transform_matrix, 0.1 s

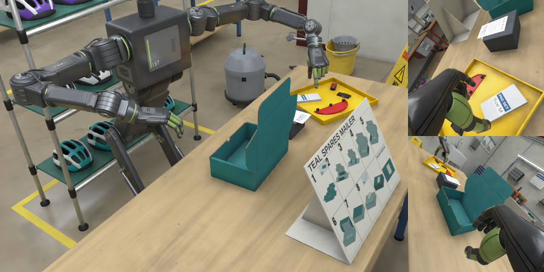R 432 -261 1042, 19 29 -94, 50 79 34, 42, tips 15 18 124, 20 75 125, 4 75 125, -13 76 122, -27 78 109. L 455 502 945, 0 -1 -100, -78 62 -1, 53, tips 15 -1 124, 15 -93 125, 6 -44 74, -10 -40 66, -21 -39 60. Base. Camera 1346 -911 1768, -63 55 -55, 69 72 -7
right matrix: -0.843 0.503 0.190 0.432 0.538 0.792 0.288 -0.261 -0.005 0.345 -0.939 1.042; gripper: 0.042; thumb: 0.015 0.018 0.124; index: 0.020 0.075 0.125; middle: 0.004 0.075 0.125; ring: -0.013 0.076 0.122; little: -0.027 0.078 0.109
left matrix: -0.622 -0.783 0.005 0.455 -0.783 0.622 -0.005 0.502 0.001 -0.007 -1.000 0.945; gripper: 0.053; thumb: 0.015 -0.001 0.124; index: 0.015 -0.093 0.125; middle: 0.006 -0.044 0.074; ring: -0.010 -0.040 0.066; little: -0.021 -0.039 0.060
base: 0.000 0.000 0.000

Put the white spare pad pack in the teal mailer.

right matrix: -0.843 0.503 0.190 0.432 0.538 0.792 0.288 -0.261 -0.006 0.345 -0.939 1.042; index: 0.020 0.076 0.125; little: -0.027 0.077 0.109
left matrix: -0.623 -0.782 0.001 0.445 -0.782 0.623 -0.006 0.489 0.004 -0.005 -1.000 0.908; thumb: 0.015 0.000 0.124; index: 0.015 -0.093 0.126; ring: -0.010 -0.040 0.065; little: -0.021 -0.039 0.059
